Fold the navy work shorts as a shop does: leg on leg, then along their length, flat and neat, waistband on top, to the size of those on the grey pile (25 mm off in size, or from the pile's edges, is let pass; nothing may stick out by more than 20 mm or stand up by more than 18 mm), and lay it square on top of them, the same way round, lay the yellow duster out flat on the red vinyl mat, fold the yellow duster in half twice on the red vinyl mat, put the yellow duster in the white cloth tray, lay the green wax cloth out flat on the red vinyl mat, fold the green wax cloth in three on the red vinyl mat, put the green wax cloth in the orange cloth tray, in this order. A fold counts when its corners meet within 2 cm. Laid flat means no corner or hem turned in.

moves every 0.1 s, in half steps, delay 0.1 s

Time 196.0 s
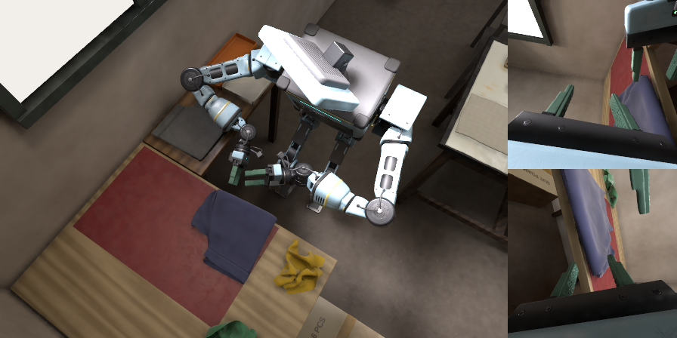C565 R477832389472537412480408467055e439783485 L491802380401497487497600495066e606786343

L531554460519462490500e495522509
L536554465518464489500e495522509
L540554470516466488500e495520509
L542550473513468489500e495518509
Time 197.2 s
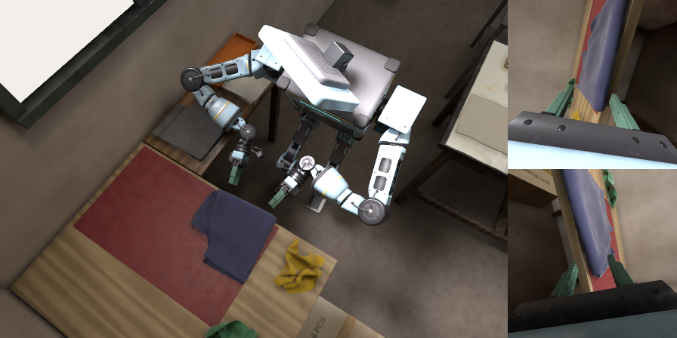C565 R477831389472537411480408467055e439783485 L516830365432528432514596525066e605797347

L518510496501492494500
L512508500502494497500
L507506499
hold
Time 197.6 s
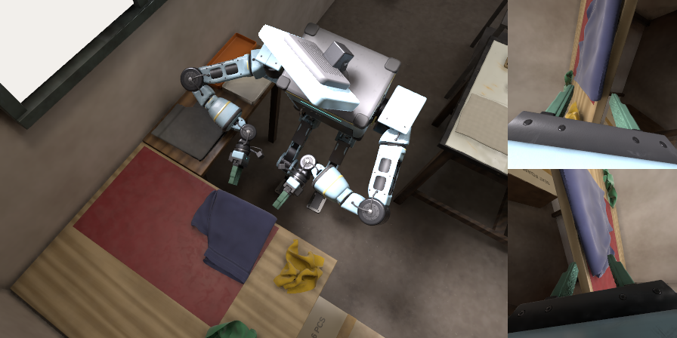C565 R477831389472537411480407468055e439783485 L520832364437531428516595527066e606798348

hold
L498500499500500500503
L498506495501498498500e494496499
L496510491503496495494
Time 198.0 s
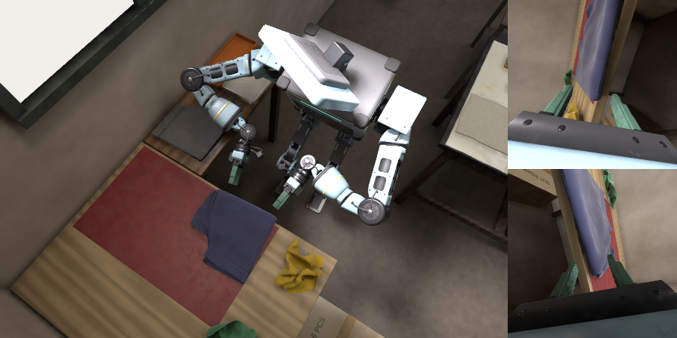C565 R477831389472537411480407467055e439783485 L520833364438531428516595527069e606799348

L491516483507494492500
L488518477509492489500
L487518474510490487500
L485514473510490487500
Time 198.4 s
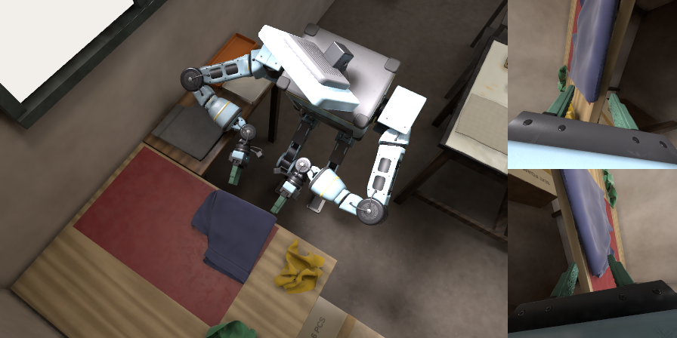C565 R477831389472537411480407467055e439783485 L518836360444539427521592533063e604798348

L485508473508494491500
L484502475505498496503
L487500479501498498500
L491498483500500500495e495490497
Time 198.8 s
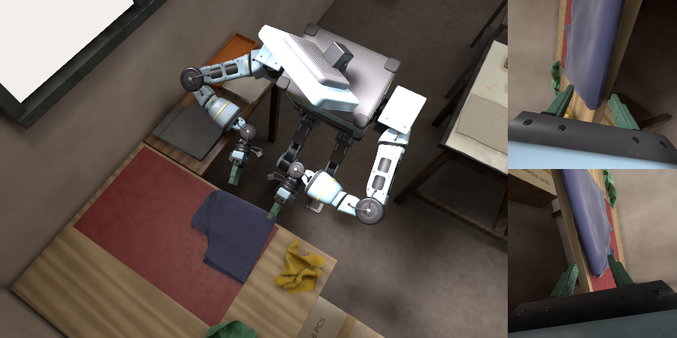C565 R477831389472537411480407468055e439783485 L515838354449545427525589538066e602797348

L495498493500500500500
hold
L500500500
hold
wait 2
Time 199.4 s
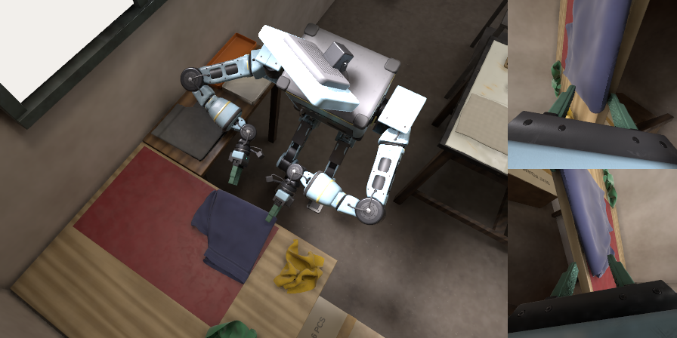C565 R477831389472537411480407468055e439783485 L514838353450545426525589538061e602796348

L499498502500500500492
L498498503500500500484
L498498503
hold
L500498500502502501493
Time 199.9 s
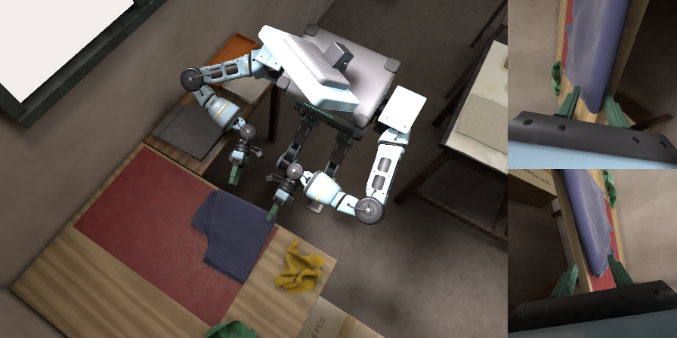C565 R477831389472537411480407468055e439783485 L514837353450545427525589538045e601796348

L499500502
L498498499499500502492
L500500500
L498498499497500501490
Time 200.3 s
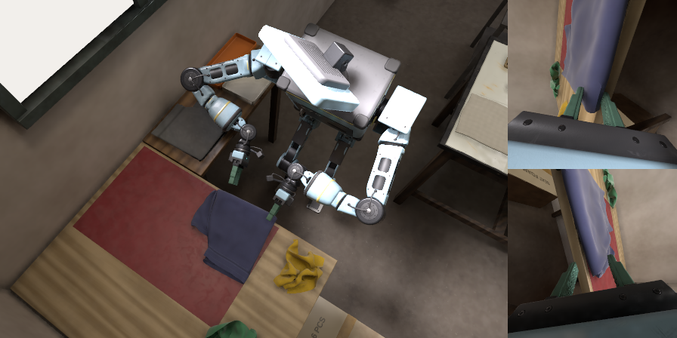C565 R477831389472537411480407467055e439783485 L514838354449546427525589539031e602796348

L500502500500500500490
L502504501500500500494
L501506503
L503508504500500500492
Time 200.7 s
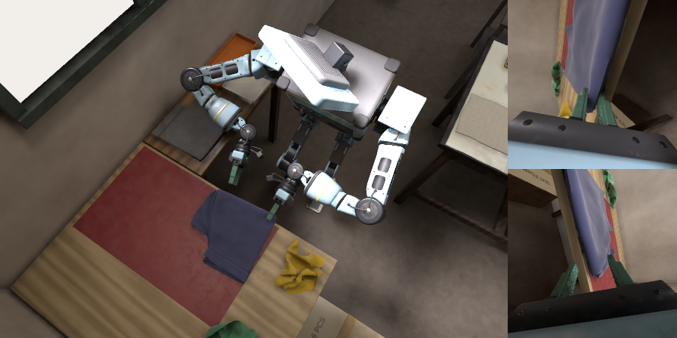C565 R477831389472537411480407468055e439783485 L514837354449545427524589538017e602797348

L503508504
L503506502
L502504501
hold
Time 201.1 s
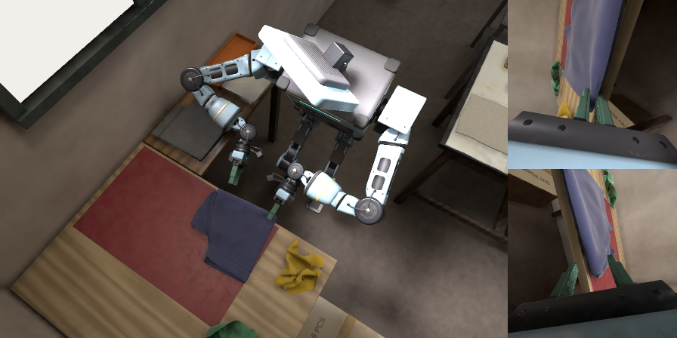C565 R477831389472537411480407467055e439783485 L514839354449545427524589538010e602797348

hold
L500502500501500498495
L500502500501500498495
hold
hold
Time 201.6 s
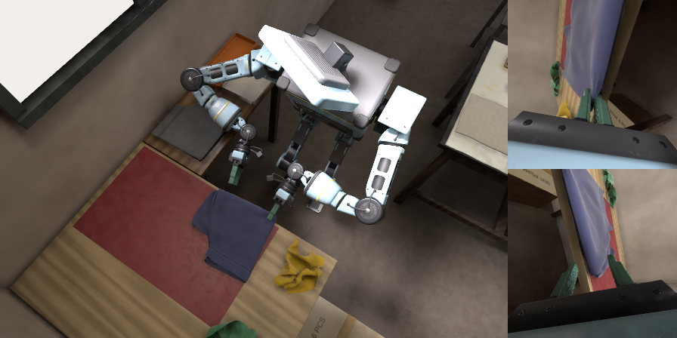C565 R477831389472537411480407468055e439783485 L514839354449545427524589538007e602797348

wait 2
L506502501500500500500
L511502501500502500500
L518502501500502500500
L524502502498502499500
L526502503498502499500
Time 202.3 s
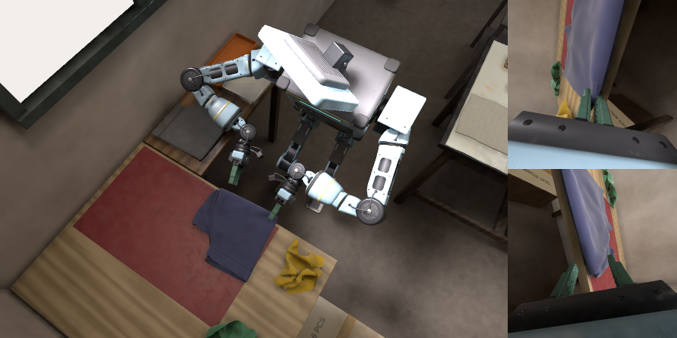C565 R477831389472537411480407468055e439783485 L516839354448544427524590537007e604798348

L524500502499502502500
L525500500499502502500
L525502500498502499500
L524502502497502501500e519492495
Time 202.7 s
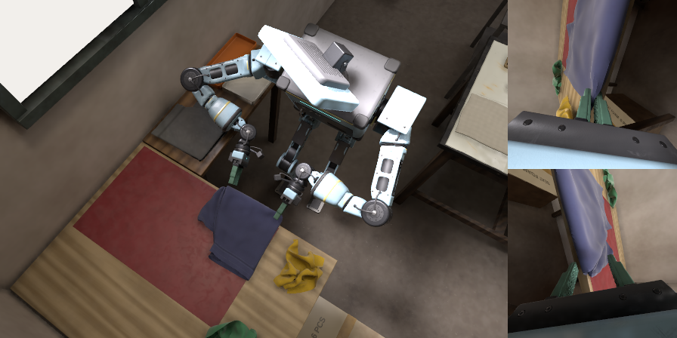C565 R477831389472537411480407468055e439783485 L521839355446543427524590536007e608798347

L524500502499502502500
L518500501500502500500
L513502501498502499500
hold
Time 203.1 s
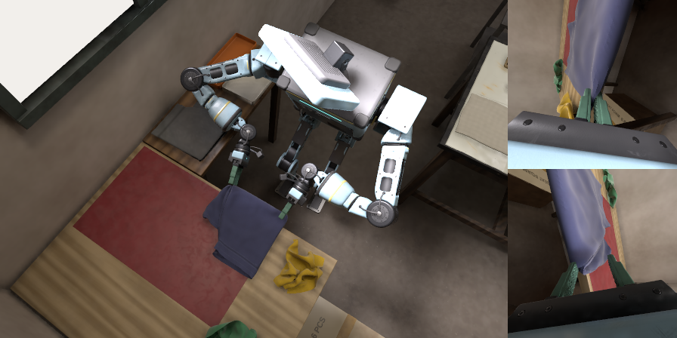C565 R477831389472537411480407468055e439783485 L526839355445542428524591534007e612796346

L503500499
hold
hold
R504504505498502503503
R509512512495504504513
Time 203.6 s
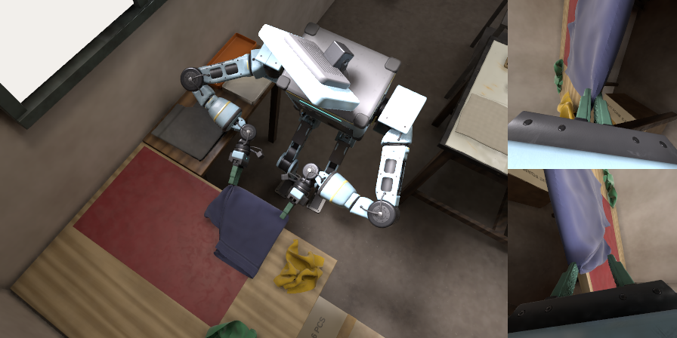C565 R477831389472537411480407468055e439783485 L527839355444541428524591533007e613796346

R516520516494508506500
R520524513492510509509
R522524498488514514500
R516524484485516515505
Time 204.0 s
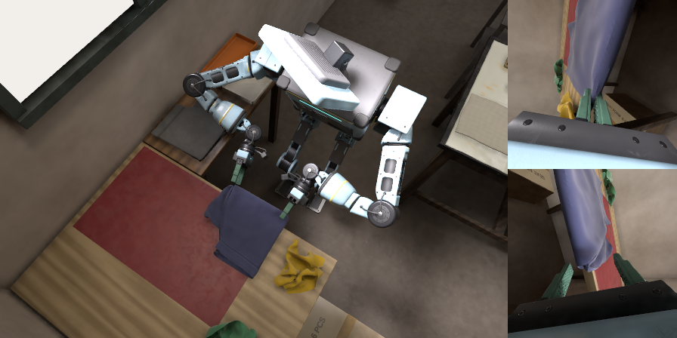C565 R480835392466532412484405472077e441790483 L527839355444541428524591533007e613796346

R509516471487514511500
R497506464491512509500
R487502461
R482498462e499494477
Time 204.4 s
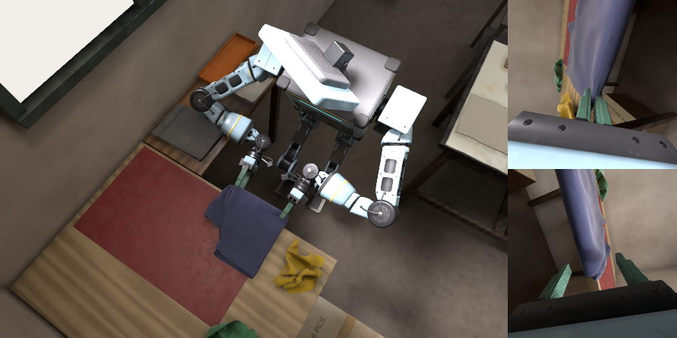C565 R482839387454520413490402483082e447800472 L527839355444541428524591533007e613796346

R483496470500500500500
R487496479
R493496487
hold
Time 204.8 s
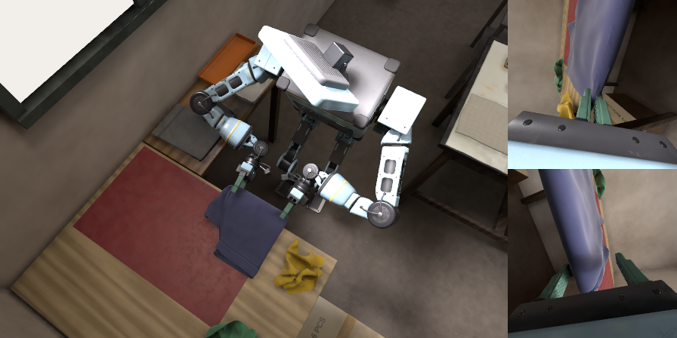C565 R479838380453519414490402484082e447799469 L527839355444541428524591533007e613797345

hold
hold
R499502502500500500489
hold
hold
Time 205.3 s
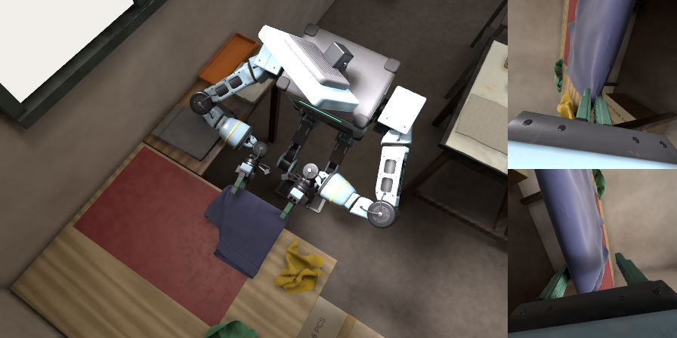C565 R479838379453519414490402484075e447799469 L527839355444541428524591533007e613797345

hold
R502502501500500500488
hold
hold
